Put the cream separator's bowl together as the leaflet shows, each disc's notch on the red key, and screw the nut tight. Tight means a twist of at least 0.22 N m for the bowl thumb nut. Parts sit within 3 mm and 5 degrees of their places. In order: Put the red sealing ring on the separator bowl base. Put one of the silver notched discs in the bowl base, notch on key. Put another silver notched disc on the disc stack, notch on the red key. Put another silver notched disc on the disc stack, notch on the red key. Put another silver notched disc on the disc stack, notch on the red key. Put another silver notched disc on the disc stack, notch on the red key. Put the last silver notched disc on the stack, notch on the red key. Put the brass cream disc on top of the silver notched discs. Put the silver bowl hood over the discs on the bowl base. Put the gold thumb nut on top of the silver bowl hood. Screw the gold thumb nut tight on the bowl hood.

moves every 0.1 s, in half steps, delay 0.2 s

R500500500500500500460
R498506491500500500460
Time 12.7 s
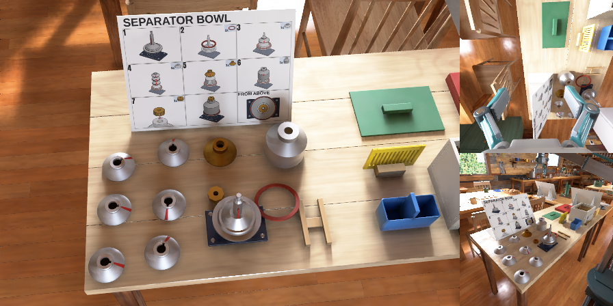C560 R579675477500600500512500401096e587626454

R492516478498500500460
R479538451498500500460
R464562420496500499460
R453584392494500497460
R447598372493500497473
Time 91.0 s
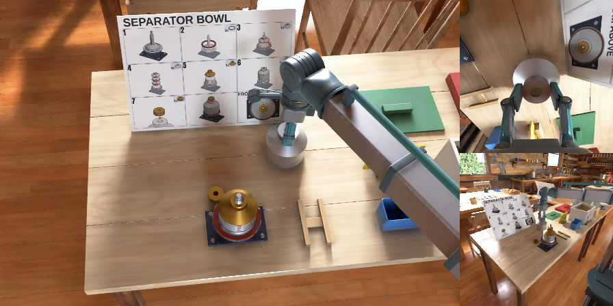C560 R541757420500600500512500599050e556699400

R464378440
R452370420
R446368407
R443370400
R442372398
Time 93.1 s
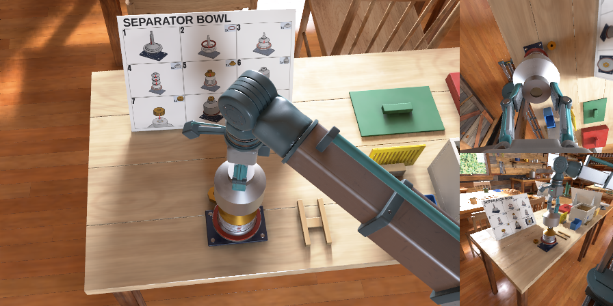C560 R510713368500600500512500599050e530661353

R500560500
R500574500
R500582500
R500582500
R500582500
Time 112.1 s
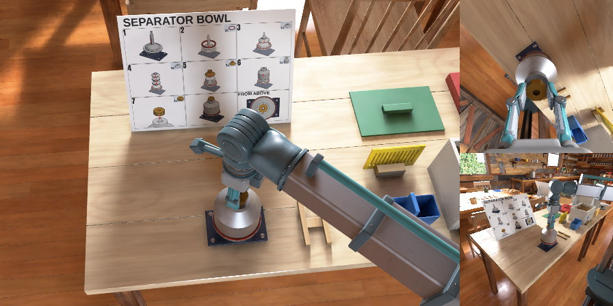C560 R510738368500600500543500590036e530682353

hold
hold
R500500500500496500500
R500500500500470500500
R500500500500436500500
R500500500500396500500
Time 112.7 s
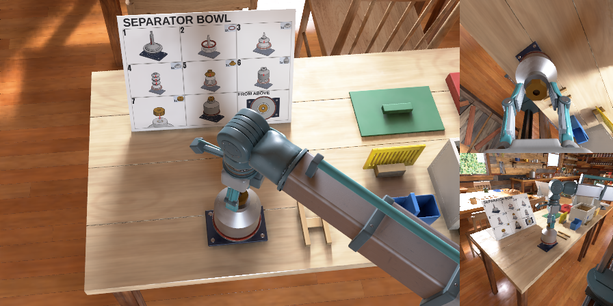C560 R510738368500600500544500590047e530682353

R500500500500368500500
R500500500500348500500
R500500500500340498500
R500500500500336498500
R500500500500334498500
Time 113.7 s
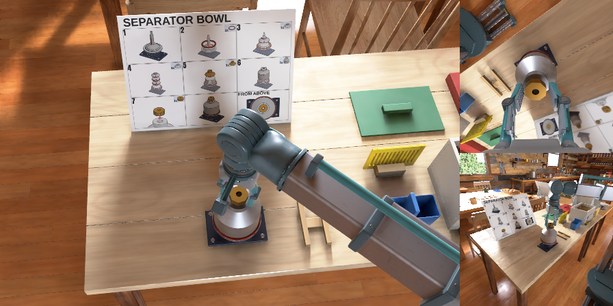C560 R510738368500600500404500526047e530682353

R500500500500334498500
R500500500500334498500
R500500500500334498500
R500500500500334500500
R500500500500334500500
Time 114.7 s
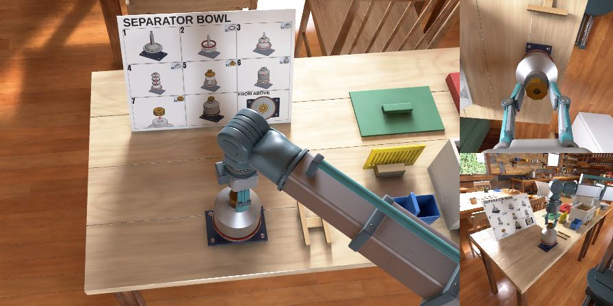C560 R510738368500600500538500407047e530682353

R500500500500336500500
R500500500500348500500
R500500500500366500500
R500500500500406500500
R500500500500446500500
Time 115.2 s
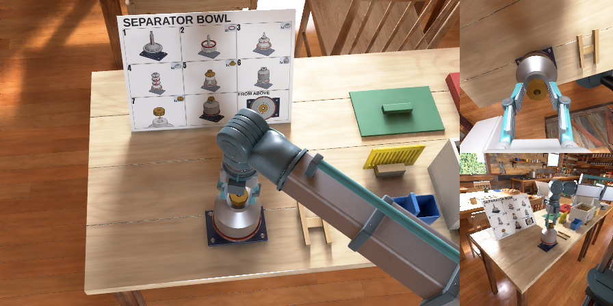C560 R510738368500600500600500492047e530682353

hold
R500500500500492500500
hold
hold
R500500500500500500460
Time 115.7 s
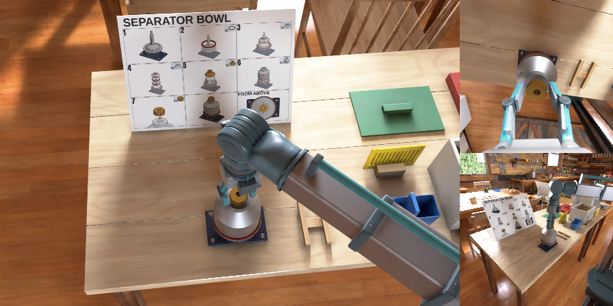C560 R510738368500600500595500533047e530682353

R500500500500500500460
R500500500500500500460
hold
R500500500500500500462
hold
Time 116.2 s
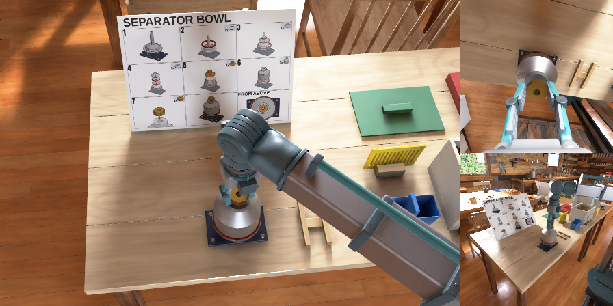C560 R510738368500600500594500533037e530682353

R498500500500502500500
R498500500500524500500
R498500500500550500500
R498500500500586500500
R498500500500614500500
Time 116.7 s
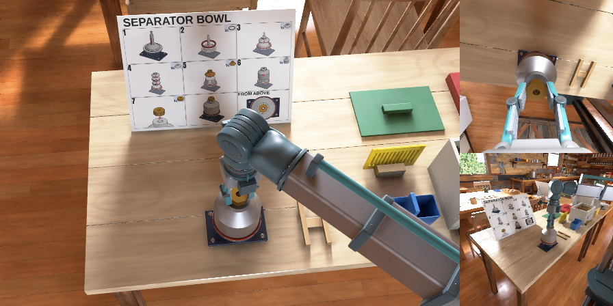C560 R510738368500600500596500528036e530682353

R498500500500632502500
R498500500500640502500
R498500500500644502500
R498500500500646500500
R496500499500646500500
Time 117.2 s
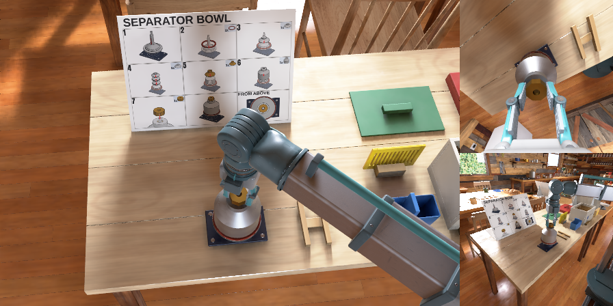C560 R511738368500600500588500453036e530682353

R496500499502646500500
R496500499502646500500
R496500501502646500500
R496500501502646500500
R496500501502646500500
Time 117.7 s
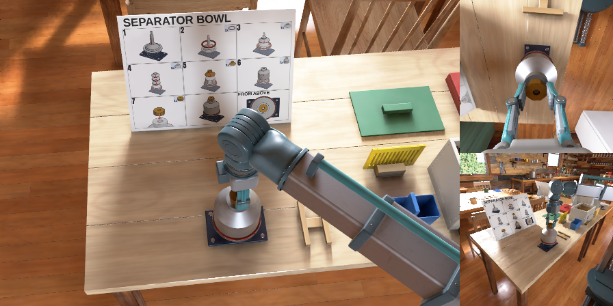C560 R511738368501600500512500401036e530683353

R496500501502646500500
R496500501502646500500
R496500501502646500500
R495500503502646500500
R497500504502646500500
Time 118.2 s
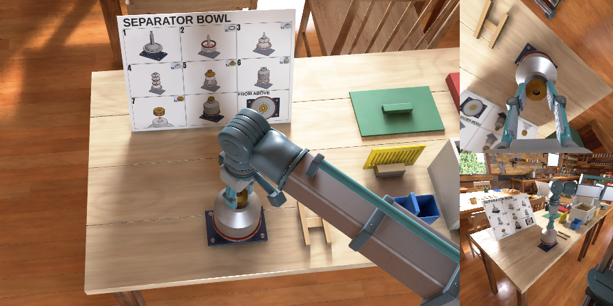C560 R511738368500600499425500434036e530683353

R497500504502646500500
R497500504502646498500
R497500504500646498500
R497500504500646498500
R497500504500646498500
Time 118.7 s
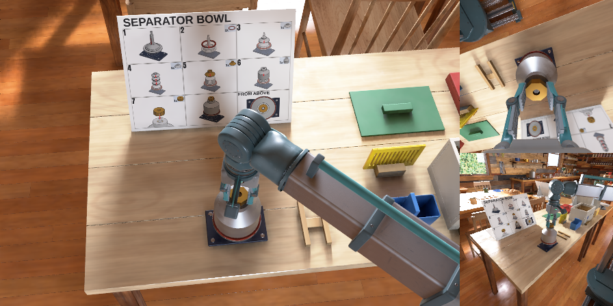C560 R510738368500600500403500525036e531683353

R499500504500646498500
R500500502500646498500
R500500502500646498500
R500500502500644500500
R500500502500628500500
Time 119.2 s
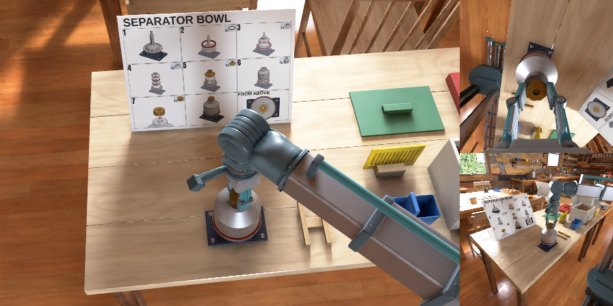C560 R510738368500600500466500594036e530683353

R500500502500608500500
R500500502500574500500
hold
R500500500500518500500
hold
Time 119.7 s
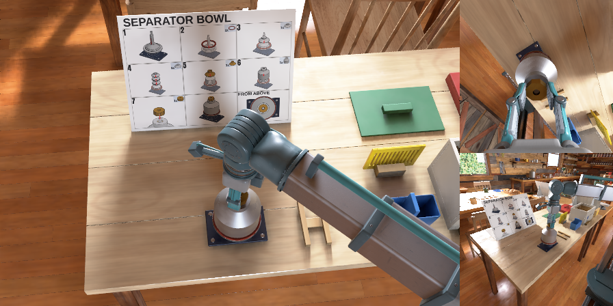C560 R510738368500600500539500592036e530683353

hold
hold
R500500500500500500515
R500500500500500500510
hold
hold
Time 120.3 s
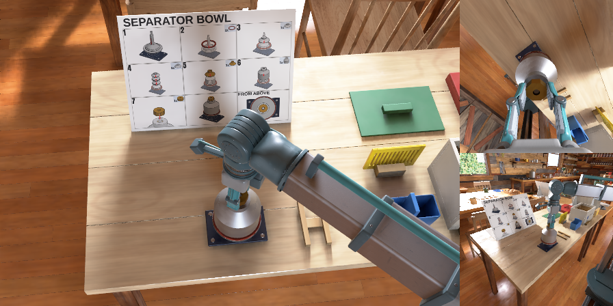C560 R510738368500600500543500590036e530683353

hold
hold
R500500500500496500500
R500500500500472500500
R500500500500438500500
R500500500500398500500
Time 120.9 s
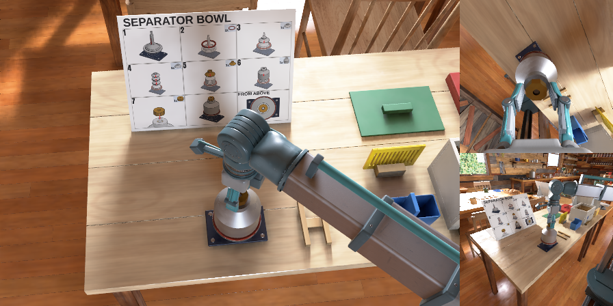C560 R510738368500600500543500591047e530683353

R500500500500366498500
R500500500500348498500
R500500500500338498500
R500500500498336500500
R500500500498334500500
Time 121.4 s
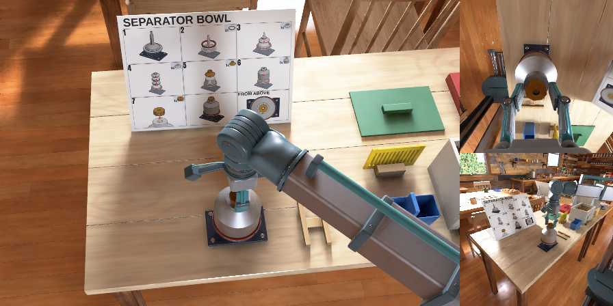C560 R510738368500600501470500595047e530683353

R500500500498334500500
R500500500500334500500
R500500500500334500500
R500500500500334500500
R500500500500334500500
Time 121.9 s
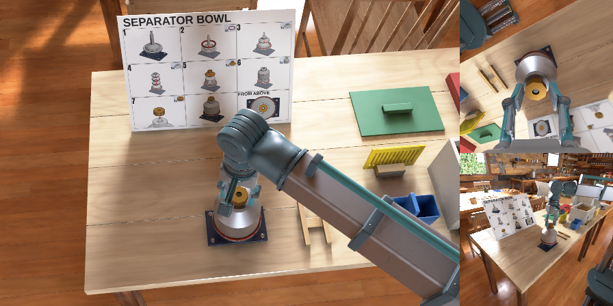C560 R510738368500600500401500515047e530683353

R500500500500334500500
R500500500500334500500
R500500500500334500500
R500500500500334500500
R500500500500334500500
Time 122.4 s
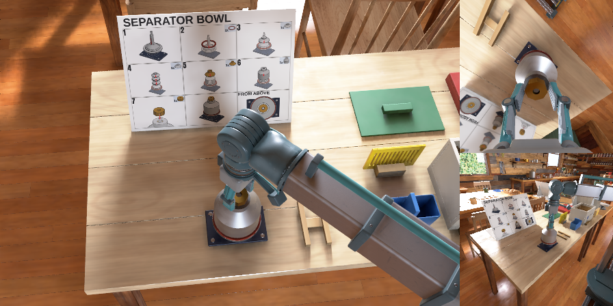C560 R510738368500600500443500418047e530683353

R500500500500334500500
R500500500500334500500
R500500500500334500500
R500500500500334500500
R500500500500334500500
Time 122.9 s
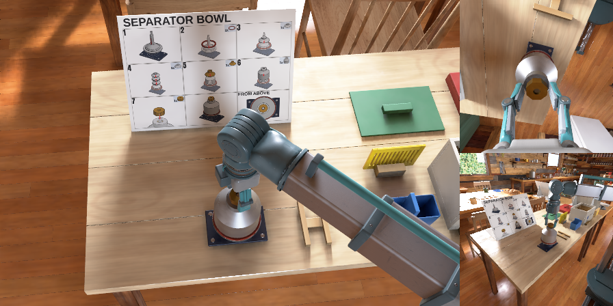C560 R510738368500600500548500412047e530683353

R500500500500336500500
R500500500500348500500
R500500500500366500500
R500500500500406500500
R500500500500446500500
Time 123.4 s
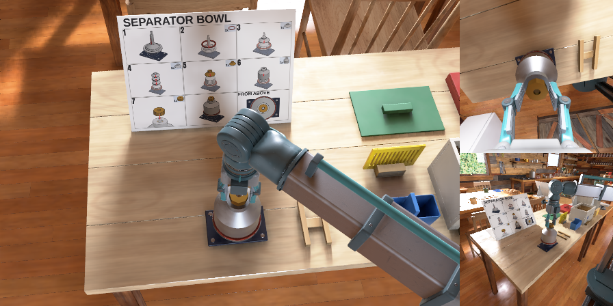C560 R510738368500600500600500501047e530683353

hold
hold
hold
hold
R500500500500500500460
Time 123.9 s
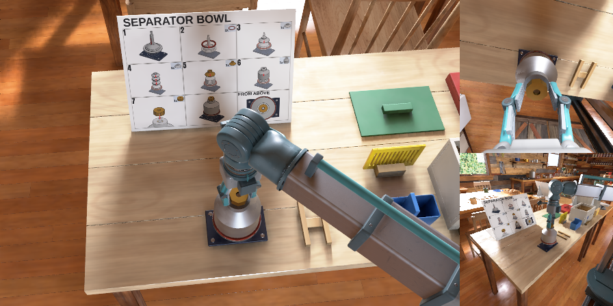C560 R510738368500600500594500533047e530683353

R500500500500500500460
R500500500500500500460
R500500500500500500460
hold
hold
R498500500500502500500
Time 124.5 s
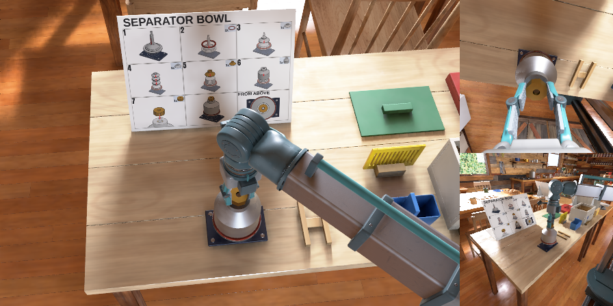C560 R510738368500600500594500533037e530683353

R498500500500524500500
R498500500500550500500
R498500500500586500500
R498502500502614500500
R498502500502632500500
